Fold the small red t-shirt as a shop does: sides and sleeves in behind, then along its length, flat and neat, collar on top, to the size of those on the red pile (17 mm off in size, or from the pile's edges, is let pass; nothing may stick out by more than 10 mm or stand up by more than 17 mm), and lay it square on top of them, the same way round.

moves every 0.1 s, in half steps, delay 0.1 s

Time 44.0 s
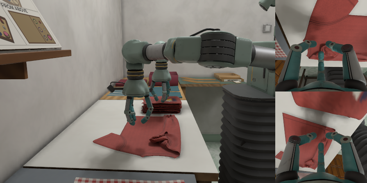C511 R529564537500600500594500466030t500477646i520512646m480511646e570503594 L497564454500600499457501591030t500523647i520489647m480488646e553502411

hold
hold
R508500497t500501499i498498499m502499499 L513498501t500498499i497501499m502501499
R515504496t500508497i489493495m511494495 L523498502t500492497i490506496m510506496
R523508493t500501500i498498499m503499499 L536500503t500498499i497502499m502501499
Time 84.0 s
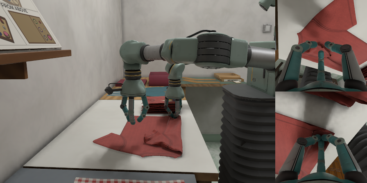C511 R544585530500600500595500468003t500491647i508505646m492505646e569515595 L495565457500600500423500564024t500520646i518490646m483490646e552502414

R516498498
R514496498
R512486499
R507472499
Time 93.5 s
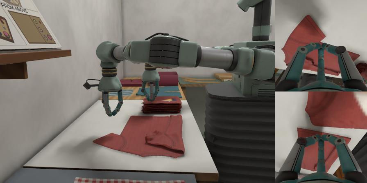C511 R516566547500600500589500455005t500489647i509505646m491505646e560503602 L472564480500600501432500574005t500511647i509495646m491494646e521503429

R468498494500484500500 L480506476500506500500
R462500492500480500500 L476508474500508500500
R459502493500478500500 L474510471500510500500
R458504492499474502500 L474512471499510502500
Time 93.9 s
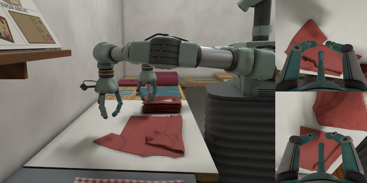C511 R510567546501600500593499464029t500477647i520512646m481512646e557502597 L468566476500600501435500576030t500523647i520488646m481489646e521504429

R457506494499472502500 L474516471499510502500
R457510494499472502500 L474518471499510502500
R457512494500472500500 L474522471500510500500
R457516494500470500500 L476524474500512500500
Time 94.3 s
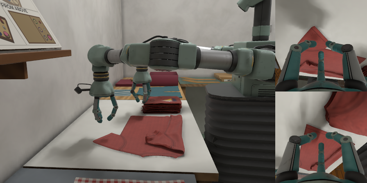C511 R504568545500600500597500476030t500477647i520512646m480512646e555503594 L464568472500600500439500579030t500523647i520488646m480489646e521506429

R459516495500470500500 L478526475500512500500
R462518496499470502500 L481528478499510502500
R467520496501472503500 L485528480499508502500
R470524498501474503500 L488528484
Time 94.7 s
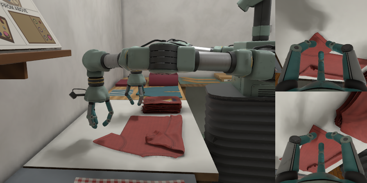C511 R497571544501600500600499491030t500477647i520512646m480512646e552504588 L460572468500600501443500582030t500523647i520488646m480489646e520508431

R473528497501476503500 L490530487
R477534498500478500500 L493530490
R481540498500482500500 L495530491
R487542501500486500500 L498526495
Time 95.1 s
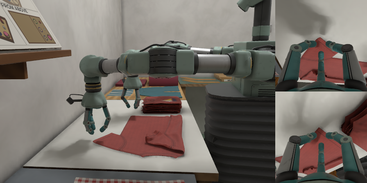C511 R492575543500600500600500505030t500477647i520512646m480512646e550507584 L457577466500600500445500584030t500523647i520488646m480489646e520512432

R491538500499488502500 L498524495
R495526502
L503506499
hold
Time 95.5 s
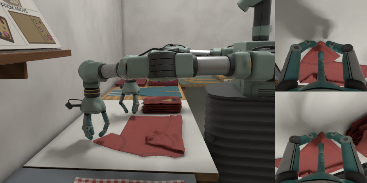C511 R490581543500600500599500512030t500477647i520512646m480512646e549511582 L456582465500600500445500584030t500523647i520488646m480489646e520514432

hold
R503498499
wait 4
L506498501
hold
hold
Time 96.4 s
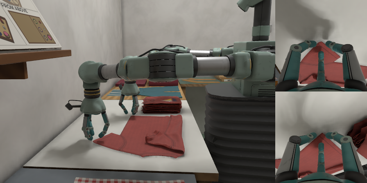C511 R490582543500600500599500512030t500477647i520512646m480512646e549511582 L457582465500600500445500584030t500523647i520488646m480489646e520515432

hold
R504498502
R505502502 L504502500
R505508504 L503506499
R506512505 L502512501
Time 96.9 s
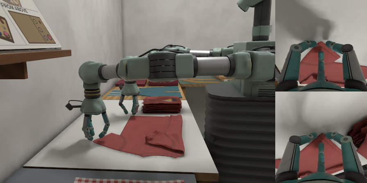C511 R490582543500600500599500513030t500477647i520512646m480512646e549511582 L457582465500600500445500584030t500523647i520488646m480489646e520515432

R506514505 L500514500
R505512504 L502512501
R503510503 L502508501
R504506502 L504506502
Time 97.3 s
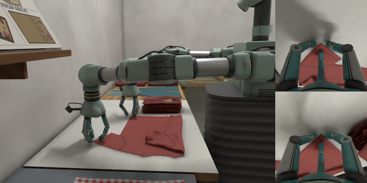C511 R490585544500600500599500512030t500477647i520512646m480512646e549513583 L456585465500600500445500584030t500523647i520488646m480489646e520516433

R504504502 L504504500
R504504500 L504504500
R502502501 L504504500
R502502501 L504506500
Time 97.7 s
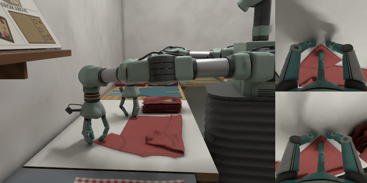C511 R491586544500600500599500512030t500477647i520512646m480512646e549514583 L456586465500600500445500584030t500523647i520488646m480489646e520517433

R502502501
R502504501 Lm499500501
Rm500500501 L504502500
hold
Rm499500501
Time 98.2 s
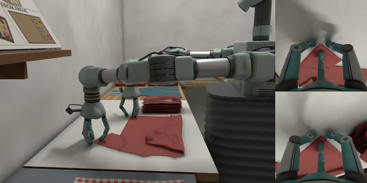C511 R490586544500600499599500513030t500477647i520512646m481512646e549514583 L456586465500600500445500584029t500523647i520488646m481489646e520517433

hold
Lm498499502
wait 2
Lm497499502
Rm499499501
hold
Rt500505500i496498500m503497501 Lt500494500i496502500m503502501
R503502499 Lm504502500
Rt500505500i496497500m504497500 L504504500t500494500i496502500m504503500
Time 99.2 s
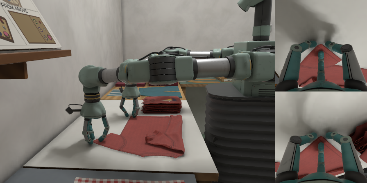C511 R491586544500600499599500513026t500480647i518511647m482511647e549514583 L457586465500600500445500584026t500520647i519489646m482489647e520517433

R505504498t500505500i496497500m505497500 L504504500t500494500i496502500m505503500
R505504498t500505500i496497500 L507502499t500494500i496502500
R506502496t500505500i496498500m504498500 L509502500t500494500i496503500m503502501
R505502498t500505500i495498500m504498501 L509502500t500494500i496503500m503502501
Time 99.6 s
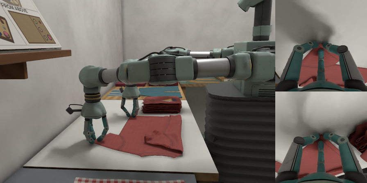C511 R491586543500600499599500513014t500486647i514508647m487507646e549514583 L457586465500600500445500584013t500513647i514492647m488493646e520517433

R506502496t500505500i495498500 L509502500t500494499i496503500m504502500
Rt500505500i495497500m504498501 L509504500t500494499i495502500m504502500
R505504498t500506500i495497500m504498500 L509504500t500494500i495502500m504502501
R505504498t500506499i495497499m504498500 Li495503500m499500501
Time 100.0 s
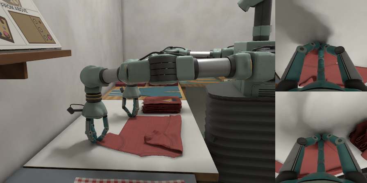C511 R491586543500600499599500513004t500491648i509506648m491505647e549514583 L458586465499600500445499584003t500508648i509495647m491494647e520517431

Rt500507499i494496499m505498500 L507504499t500499499i495503500m499500500
R504502500t500507499i493496499m501500500 Li494503499
Rt500507496i491495495m507496496 L504504500i494504499
Rt500517490i479488486m519489488 L504502500i494504499
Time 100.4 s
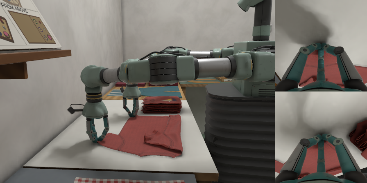C511 R492586543499600500599501512000t500494649i508505649m492504648e549514583 L458586465499600500445499584001t500508648i506497647m491494646e520517431

Rt500524484i470483476m528484479 Lt500489494i489507492m510507494
Rt500525484i469482475m529484477 Lt500481489i480512483m520512486
Ri472483476 Lt500475484i474516475m527516479
Li475516477
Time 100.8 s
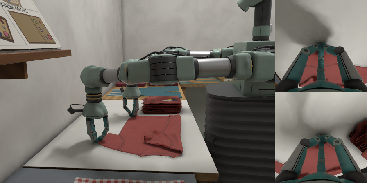C511 R492586543499600500599501513000t500496647i506504647m495505646e549514583 L458586465499600500445499584000t500506647i502497646m492495645e520517431

Lm525515480
hold
L504498500
R504500500 L507494499
R506496501 L509488500
R507492499 L513480499
R509488500t500524484 L516472498
R509484500 L519466497
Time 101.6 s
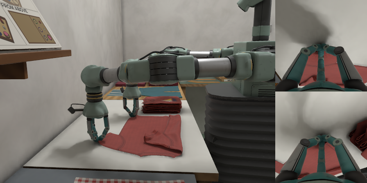C511 R492586542500600500599500513000t500496647i506504647m495505646e549514583 L459585465500600500445500584000t500506647i502497646m492495645e520516430

R511482500 L521464498
R513480499 L523462497
R513480499 L525462498
R513480499 L527462499
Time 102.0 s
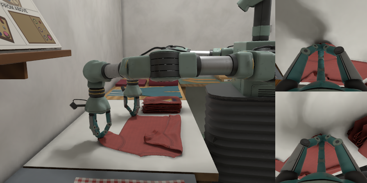C511 R493583542500600500599500513000t500496647i506504648m495505647e550512585 L462580464499600500445499584000t500506647i502497646m492495645e521512425

R513482499 L528464497
R513484499 L526466496
R513484499t500515490i480487485m519487486 L525470498
R513486499 L522476499
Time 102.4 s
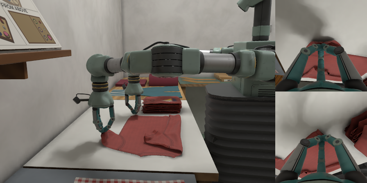C511 R495581542500600500599500512000t500496647i506504648m495505647e550510585 L465575464499600500445499584000t500506647i502497646m492495645e522509422

R512488499t500511493i484490489m514490490 L518478499
Rt500508495i488493492m511493493 L513486499
Rt500503498i495498497m504498498 L509490500
hold
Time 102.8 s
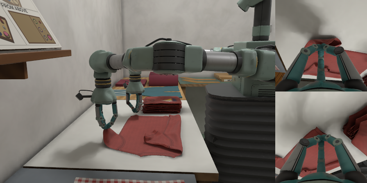C511 R496580542500600500599500513000t500494647i507504648m494504647e550509586 L468572464499600500445499584000t500506647i502497646m492495645e523507419

Rm504498497
hold
Rt500503497
hold
Rt500503498m505498498
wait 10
Ri495498497
hold
hold
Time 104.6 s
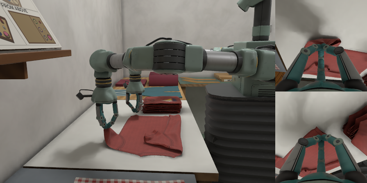C511 R496580542500600500599500512000t500493647i507504648m493505647e550509586 L468572464500600500445500584000t500506646i502497646m492495645e523507419

hold
Rt500503498
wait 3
R500498500500502500500m504498497 L501498503500496500500t500479486i476517477m524511482
R498498499500504500500t500497500i500501499m499501499 L498498504500490500500t500489491i487512486m515505489
R495498498500508500500t500487500i509507499m490506500 L494498504500484500500t500507498i506501497m498496499
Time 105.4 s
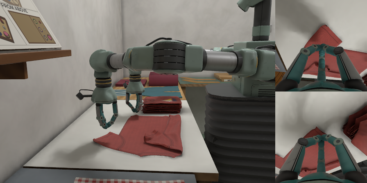C511 R496580542500600500599500512000t500493646i507504647m493505646e550509586 L468572464500600500444500583000t500506646i502495646m492499644e523507419

R494498499500510500500t500482500i514509500m486509501 L493498506500480500500t500513499i518494500m488489502
R492496499500512500500 L491498505498476499500t500516501i518493501m487489503
R491496496500512500500m493504500 L490498507498474499500t500513502i514493503
R491498496500514500500t500498500i503501500m497501500 L490500507500470500500
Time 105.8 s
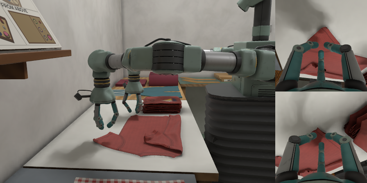C511 R494580541500600500600500506032t500476646i520513647m480513647e550510585 L466572464500600500435500576027t500522646i519490646m481489646e522507422

R489498495500514500500 L489502506500468500500t500502501
R488498497500516500500t500501500 L489502506500466500500
R488498497500516500500 L486504507500464500500i499500500
R488498497500518500500i500499500 L486504507500464500500t500499500m501501500
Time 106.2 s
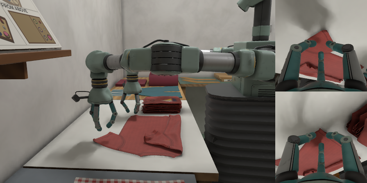C511 R492580541500600500600500499032t500476646i521513647m480513647e549510583 L464573465500600500424500565032t500524647i521489647m479488646e522508424

R491498496500518500500t500501501i499499500m501499500 L486506507499462502500
R491498496500518500500 L489506506499462502500
R491498496500518500500t500501500 L489508506499462502500
R490498498500518500500 L489510504500462500500
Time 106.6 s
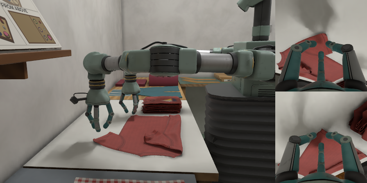C511 R490580540501600500599499490030t500477647i520512647m480512647e548510581 L461574466500600500413500549030t500523647i520489647m480488646e521509427

R491498496500516500500 L489512504500464500500
R492498499502516501500 L489514504500464500500
R493498497502516501500 L489514504500466500500
R494498499502516501500 L490514502500466500500
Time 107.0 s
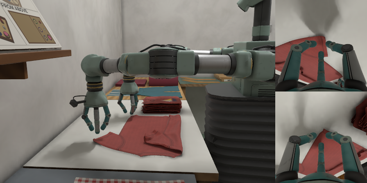C511 R489580539501600500598499481030t500477646i520512647m480512647e547511578 L459576467500600500405500531030t500523647i520489647m480489646e520511430

R496502498500514500500 L493514501500470500500
R496508498500510500500 L495518502500472500500
R498516499499508502500 L496524500499476502500
R498520499499506502500 L497530501499478502500
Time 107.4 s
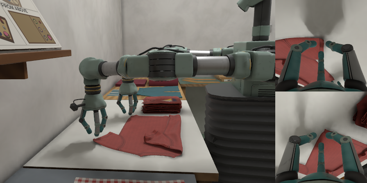C511 R487581539501600500597499474030t500477646i520512647m480512647e547512577 L457579467501600500401501515030t500523647i520489647m480489646e520514433

R500522500499506502500 L497532501499482502500
L499522502500486500500
R502506501500502500500
L504502500
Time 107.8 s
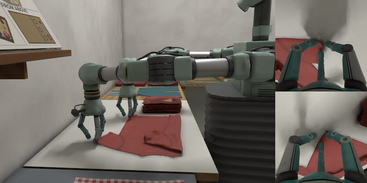C511 R487584539500600500596500471030t500477646i520512647m480512647e546514576 L456584467500600500400500505030t500523647i520489647m480489646e519517435

hold
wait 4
R504498502
hold
hold
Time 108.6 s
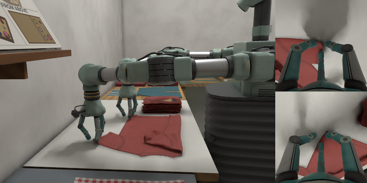C511 R487584539500600500596500471030t500477646i520512647m480512647e546514576 L456584467501600500400501504030t500523647i520489647m480489646e519517435

R504500502 L506498501
R504504502 L510502498
R504506502 L512504497
R504506502 L510506498
R504506502 L509506500
R504506502 L506506501
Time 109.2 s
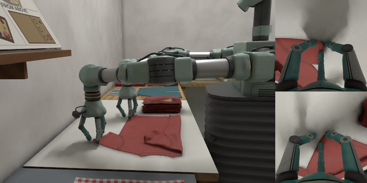C511 R487585539500600500596500471030t500477646i520512647m480512647e546515576 L457585466501600500400501504030t500523647i520489647m480489646e520518434

R504506502 L504506500
R504506502 L504508500
hold
Ri501500500 L504506502i500499500
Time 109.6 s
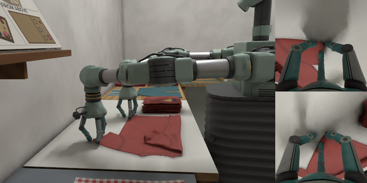C511 R487586539500600500596500471029t500477646i519511647m480511647e546515576 L457586466500600500400500504029t500523647i520489647m480489646e520518433

L504504502
Rm499500500 Lm499499501
hold
R502504501m499501500
Ri501501501 Li501498501m499498502
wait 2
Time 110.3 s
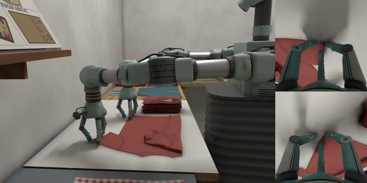C511 R487586539500600500596500471030t500477646i519512646m480512646e546516576 L457586467500600500400500504029t500523647i520489646m481489646e520518434

Rt500505500i497498501m503498501 Lt500495500i496502501m504502501
Li496502500m504502500
R503504499i497498500m504498500 Lt500495500i495502500m504503500
R503504499t500505500i496497500m505497500 Lt500495500i495503500m505503500
Ri496497500 L503504499t500495500
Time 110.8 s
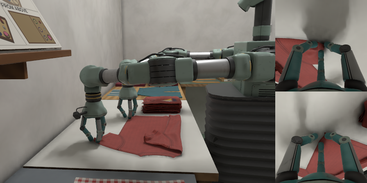C511 R487586539500600500596500471022t500482646i517510646m483510647e546516576 L458586467501600500400500504019t500518647i516491647m485491646e520518434

Rt500505500m504498500 Lt500495500i496503500m504502500
Rt500505500i496498500m504498500 Lt500495500i496503500m504502500
Rt500505500i496498500m504498500 Lt500495500i496502500m504502500
Rt500505500m504498500 Lt500495499i496502500m503502500
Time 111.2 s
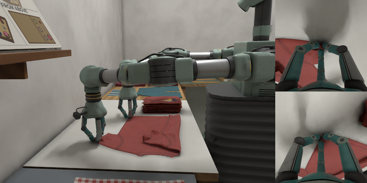C511 R487586539500600500596500471012t500487646i513507646m487508646e546516576 L457586467501600500400501504009t500512647i511494646m489494646e520518434

Rt500505500i496498500m504498500 Lt500494499i496502500m504503500
Rt500505500m504498500 Lt500494500i495502500m500501500
Rt500505500i497498501m504498500 Li495503500
Rt500505500i497498501m504498500 Lt500493496i492505496m508505496
